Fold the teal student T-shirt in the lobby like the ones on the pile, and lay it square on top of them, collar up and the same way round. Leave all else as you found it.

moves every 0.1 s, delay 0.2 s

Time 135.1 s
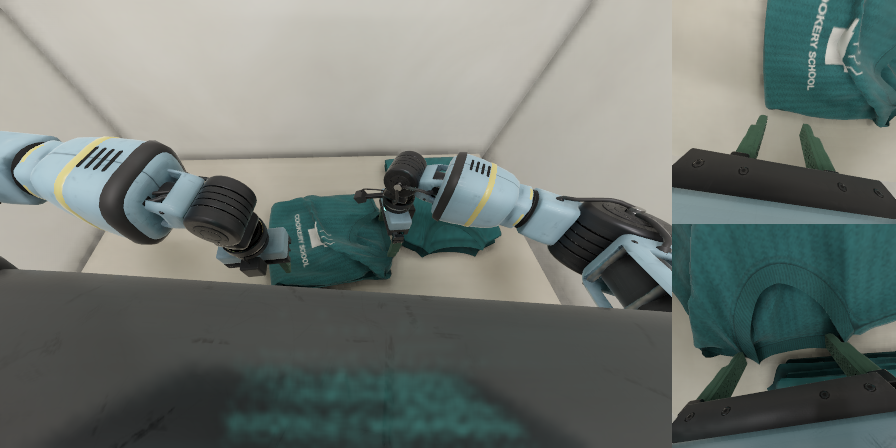C558 R536637327500600490493510599110e600573290 L469615294509600501599491507046e389543298

hold
R501491500
R502482501500500500495
R501480502
R501484502500498500497
R500488504500493500500
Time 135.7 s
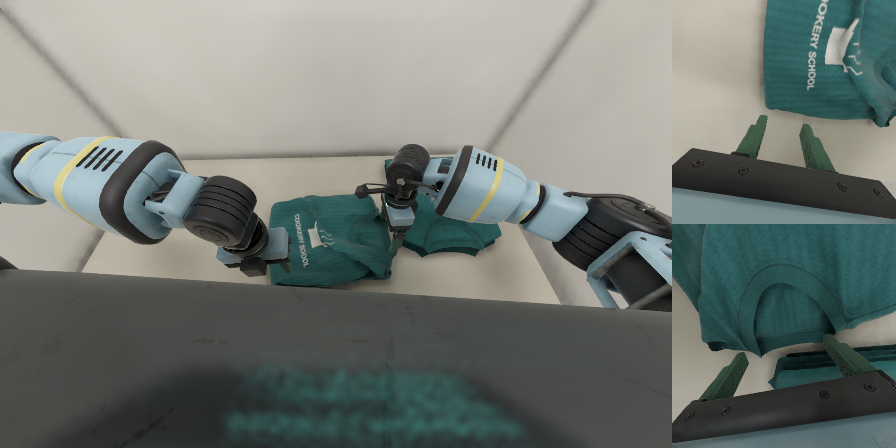C558 R537631327500600490493510599105e601571291 L469615294509600501599491507046e389543298

R499490507501490500497
R498492508502488501500
R497493509502486501496 L501500500500500500504
R495493511501485501500 L505500501501499501500
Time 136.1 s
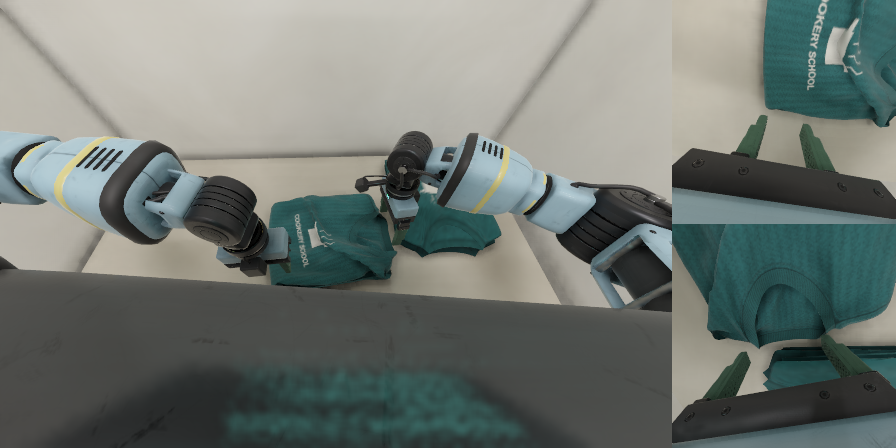C558 R536626330501600492479508597099e600568292 L469615294509600501599491507046e389543298

R494493513501485501497 L510500502502499501500
R494493515502485501500 L513501503502500501500
R493494517503484501496 L514502504502500502500
R491495517503483501500 L517501504503500502500
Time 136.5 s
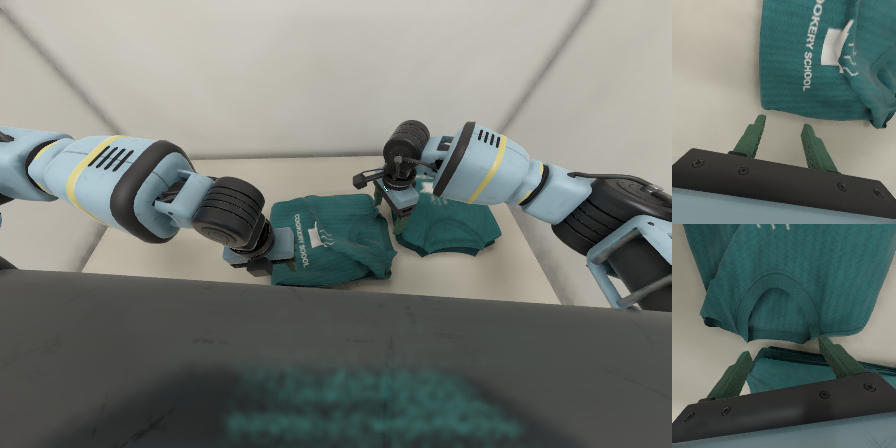C558 R534623335501600495457505590092e597565295 L473615295508600503599492507050e394544301

R491496517502483501496 L519501504504500502504
R490497516502483501500 L520501504504500502500
R491498514502483501497 L520502504504500502506
R491499512503483500500 L522502504504500502500e530499511
